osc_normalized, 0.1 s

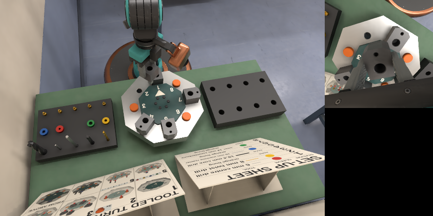R 445 15 200, 0 0 -100, -79 61 0, 46. Camera 905 34 777, -47 4 -88, 3 100 3

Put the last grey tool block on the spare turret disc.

[0.008, -0.055, -0.081, 0.000, 0.000, 0.000, 0.35]
